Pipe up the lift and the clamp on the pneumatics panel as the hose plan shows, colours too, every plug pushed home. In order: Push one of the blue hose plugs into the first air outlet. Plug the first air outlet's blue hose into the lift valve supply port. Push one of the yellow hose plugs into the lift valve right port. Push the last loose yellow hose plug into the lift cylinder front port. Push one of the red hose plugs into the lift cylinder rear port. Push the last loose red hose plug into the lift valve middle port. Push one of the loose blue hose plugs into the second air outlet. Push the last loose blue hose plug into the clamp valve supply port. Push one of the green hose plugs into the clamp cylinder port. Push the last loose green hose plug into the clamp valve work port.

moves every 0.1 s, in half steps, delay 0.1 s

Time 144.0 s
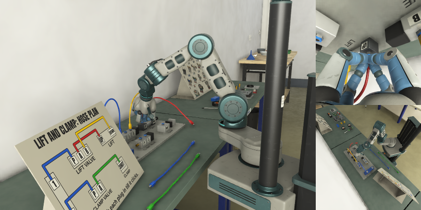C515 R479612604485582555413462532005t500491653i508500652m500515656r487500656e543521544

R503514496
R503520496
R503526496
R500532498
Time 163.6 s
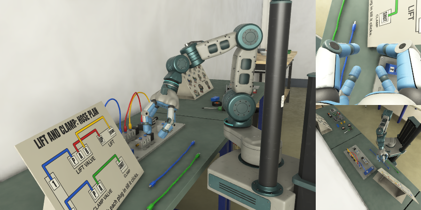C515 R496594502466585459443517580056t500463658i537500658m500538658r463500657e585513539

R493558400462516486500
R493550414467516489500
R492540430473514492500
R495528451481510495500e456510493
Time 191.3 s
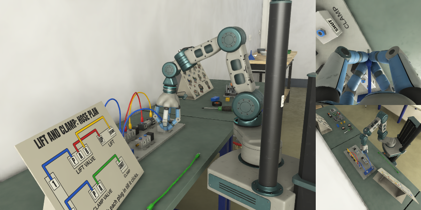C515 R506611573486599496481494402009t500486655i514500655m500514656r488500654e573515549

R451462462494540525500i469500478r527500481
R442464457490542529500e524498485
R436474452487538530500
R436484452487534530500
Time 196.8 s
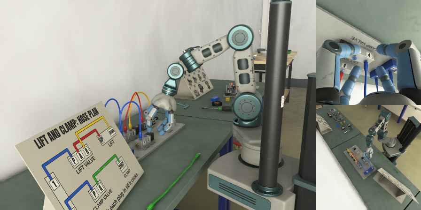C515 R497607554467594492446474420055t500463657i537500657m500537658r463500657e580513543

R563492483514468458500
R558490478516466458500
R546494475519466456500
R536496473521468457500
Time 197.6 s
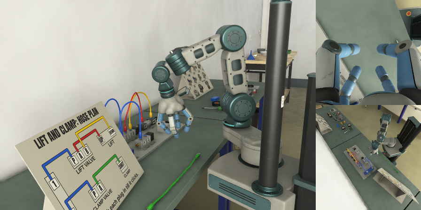C515 R521606543528594521493524403055t500463657i537500657m500537658r463500657e566514535

R557512446531468466500
R561512446533468469500
R556510452530472476500
R548506461523478481500
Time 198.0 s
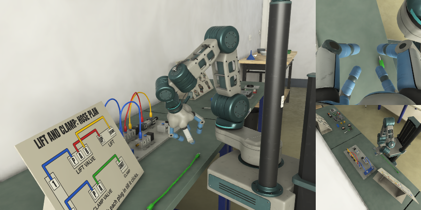C515 R532608534538580546519542411055t500463657i537500657m500537658r463500657e559514527

R538504473516484486500
R525504483512490490500
R513502492
hold
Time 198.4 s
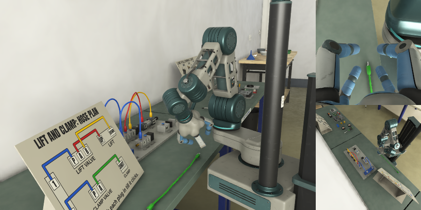C515 R539609529539571559532550419055t500463657i537500657m500537658r463500657e555515520

R500500500
hold
R500502498t500505500i495500500m500494500r505500500
R498514498500498500500
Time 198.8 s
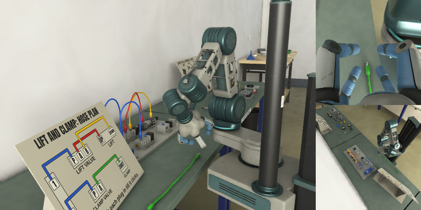C515 R539609529539571559531550419055t500463657i537500657m500537658r463500657e555515520

R496526497t500505500i495500500m500494500
R495542495500500500500t500505500i495500500m500495500r505500500
R493552495t500505500i495500500m500496500r505500500e478524474
R495550495t500503499i496500499m500495498r504500499
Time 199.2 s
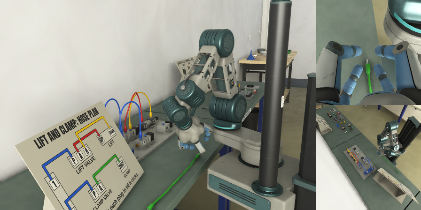C515 R538617528539570559532550420040t500470657i530500657m500529658r470500657e551518515

R498538498t500509497i486500495m500485494r513500495
R498526498t500501500i499500500m500499500r501500500
R500516500t500499501m500503501
Rm500507503
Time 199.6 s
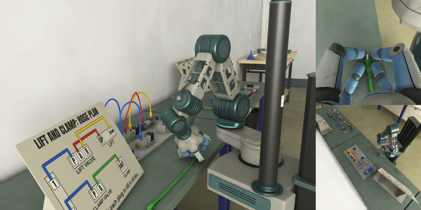C515 R538623528539570559532550420028t500475656i523500656m500522655r476500655e548521512

R500502500t500504501i497500501m500498502r501500502
R500506500t500504500i497500500m500500501r500500501
R500510502t500507497i490500496m500493497r507500498
R500508502t500515492i477500488m500480489r520500490
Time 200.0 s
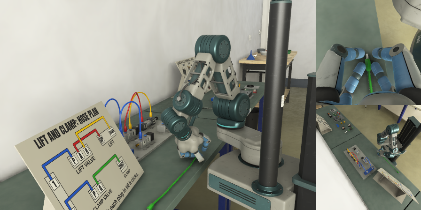C515 R538624528539571559532550419023t500477657i523500657m500520655r480500655e548521512

Rt500517491i474500486m500477487r522500488
Rt500517491i474500484m500473484r526500484
Rt500512494i482500488m500472482r527500482
Rt500511494i483500489m500472482r528500482
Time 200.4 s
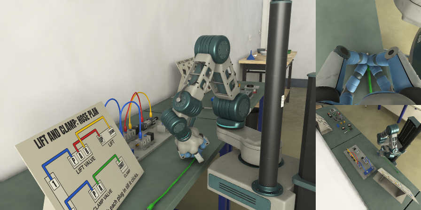C515 R538624528539571559532550419006t500489651i506500649m500514653r485500653e548521512

Rt500511494
Rt500511493
hold
hold
Ri484500488
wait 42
R500498502
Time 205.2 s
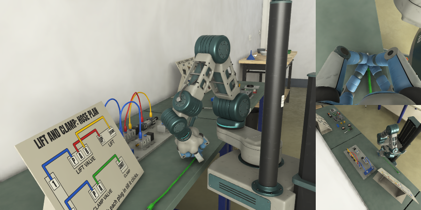C515 R538624528539571559532550419006t500489651i506500649m500514653r486500653e548521512

R500492502
R500478500
R500466500
R500464500
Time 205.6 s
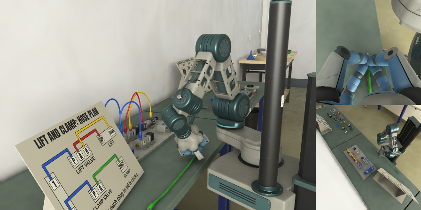C515 R538620528538571559532550419006t500489651i506500649m500514653r486500653e550519514

R500472500
R498484500
hold
hold
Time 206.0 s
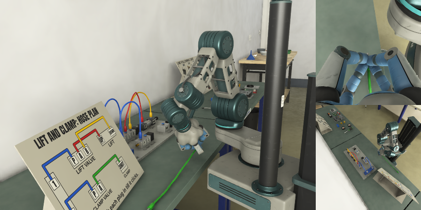C515 R538616528539571559532550419006t500489651i506500649m500514653r486500653e551518515

hold
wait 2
R501498506495504503500
R502496514493508507500
R504496529486512510500
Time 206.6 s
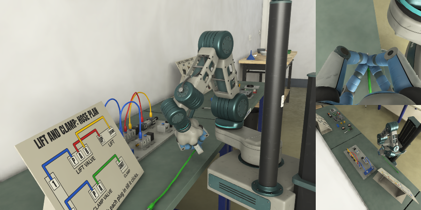C515 R537616529539573557529549418006t500489651i506500649m500514653r486500653e553517518

R505494537482516513500
R505494549475520518500
R505492559472524524500
R506492568470528528500
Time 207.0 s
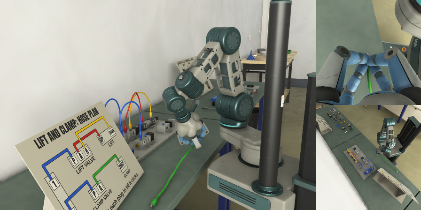C515 R538615537536585539513537408006t500489651i506500649m500514653r486500653e567514532

R503490571469528532500
R501490575470526536500
R499488577472526538500
R492484580476526541500r526500482
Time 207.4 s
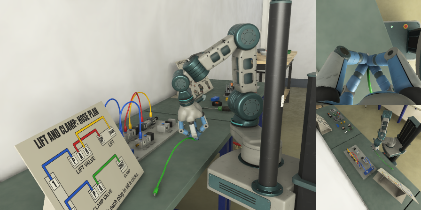C515 R538614550522596516490518402006t500489651i506500649m500514653r486500653e584512540

R485480585477524543500
R477478588479524545500
R469476588481524546500
R463478587483522546500
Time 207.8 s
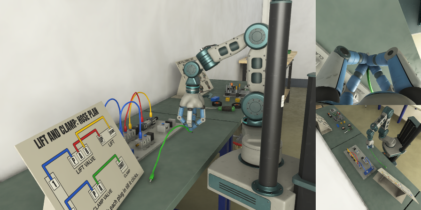C515 R533609570488599495468492406006t500489651i506500649m500514653r486500653e597512542

R457482585483522548500
R452482580484522550500m500473481
R447482573484520550500
R444488564487518549500
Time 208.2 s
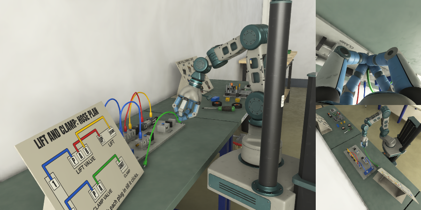C515 R523605588454588489460468414006t500489651i506500649m500514653r486500653e596515553

R443496556489516545500
R449504543490514539500
R459510532491512533500
R470518522494508523500e496530542
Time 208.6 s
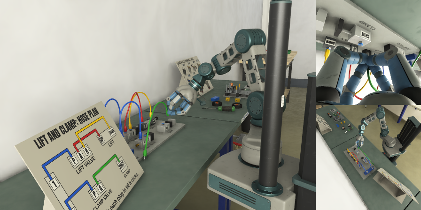C515 R512603599428569489464450422006t500489651i506500649m500514653r486500653e593520565

R482520515496504516500e497526532
R489520504497502508500
R492518499
R497510495
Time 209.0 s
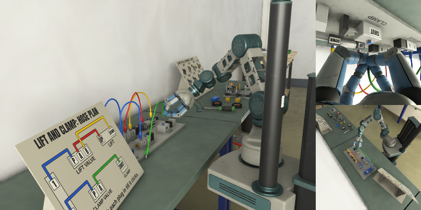C515 R508606603422561490466444424006t500489651i506500649m500514653r486500653e593524570

hold
hold
hold
hold
hold
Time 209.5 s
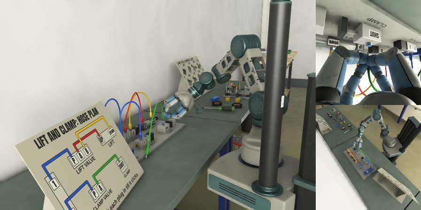C515 R508607602422562489466444424006t500489651i506500649m500514653r486500653e593524570

hold
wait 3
R500510498497500504500
R498518498495500507500
R498522498495500507500
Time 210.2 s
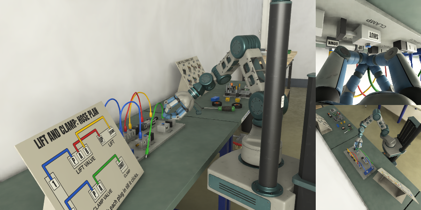C515 R508609602420559488468442425006t500489651i506500649m500514653r486500653e592525572

R500522498495500505500
R500520498
R500514500
hold
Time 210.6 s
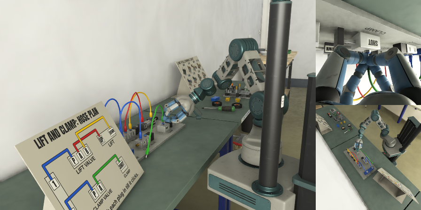C515 R508613601419557487469440426006t500489651i506500649m500514653r486500653e592528576

hold
R500504500
hold
hold
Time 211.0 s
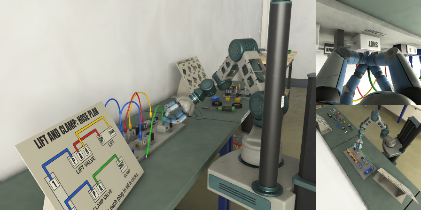C515 R508613602419557487469440427006t500489651i506500649m500514653r486500653e592528576

hold
hold
R500500498502500484500
R500500498504500470500
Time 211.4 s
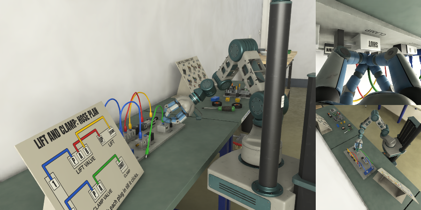C515 R508613602419558487468440426006t500489651i506500649m500514653r486500653e592528576

R500498500503500466500
R502500500503500466500
R502500500503500464500
R502502500503500466500
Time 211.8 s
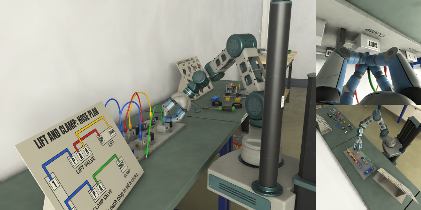C515 R508613601438578490454453424006t500489651i506500649m500514654r485500654e586522567

R504504501503502478500r527500481
hold
R506506501499500496500
hold
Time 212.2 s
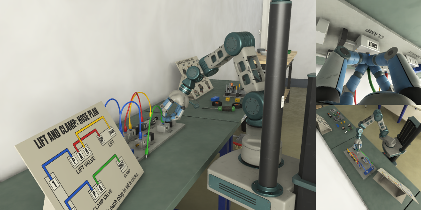C515 R508612601444583491450459424006t500489651i506500649m500514654r485500654e585521565

hold
hold
R504512501
R504520501
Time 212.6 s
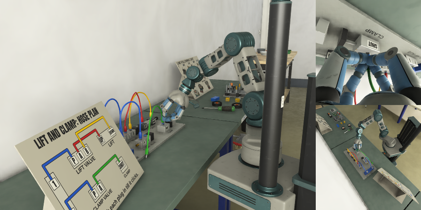C515 R508612601444583491451458424006t500489651i506500649m500514654r485500654e585521566

R504526501
R504530501
R502530498
R502528498
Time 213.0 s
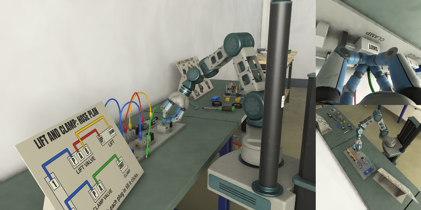C515 R508614602444582491451458424006t500489651i506500649m500514654r485500654e584522566

hold
R502526498
hold
hold
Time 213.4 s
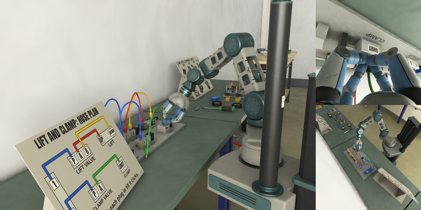C515 R508615602444582491451458424006t500489651i506500649m500514654r485500654e584522567

hold
hold
hold
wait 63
R502510498m500473481
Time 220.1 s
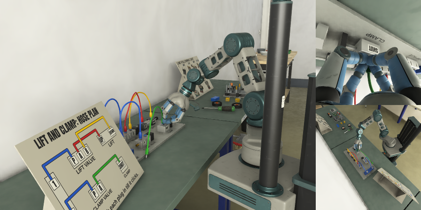C515 R508615602444582491451458424006t500489651i506500649m500514654r485500654e584522567

R503500496t500506497i491500494m500480488r519500488
R502496498t500493503i508500503m500499498r501500498
R504496499t500485506i520500508m500512503r489500503
R512490500t500479506i527500508m500520504r481500504
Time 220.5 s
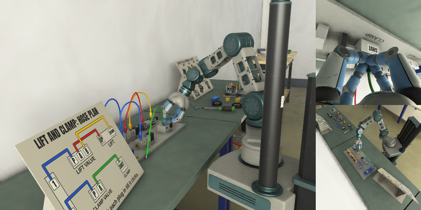C515 R508615602445583491450459424010t500486653i509500650m500515654r484500654e584521566

R524484502t500480505i522500506m500523504r479500504
R542480506t500482503m500513502r485500502
R549476507500502500500t500488501r494500500
R537478497498506498500t500495500i506500500m500503500r497500500
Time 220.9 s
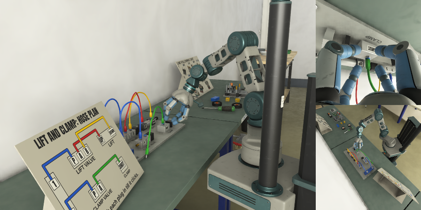C515 R515611602446583491450459424052t500464658i533500657m500535658r464500658e588520564

R522486485497510493500t500500499
R519486470496518489500r499500500
R524478459494526487500
R531472444491534482500
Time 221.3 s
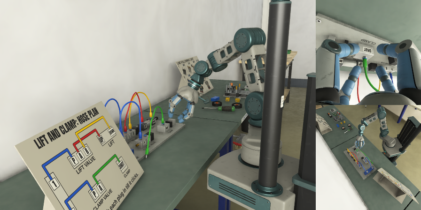C515 R521607598449586495440460431056t500462657i537500657m500538658r463500658e593517558

R533472430487540478500
R526472419485544478500
R520472410483546477500
R505480402481546477500
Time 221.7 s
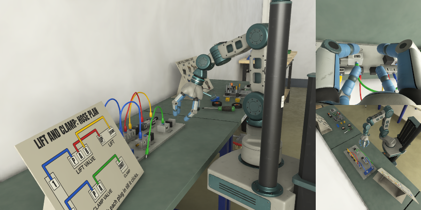C515 R528600580463593500414466461056t500462657i538500657m500538658r463500658e602513538

R489488397479546477500
R470492401479546477500
R459494407481546479500
R450494416485548482500e456496522
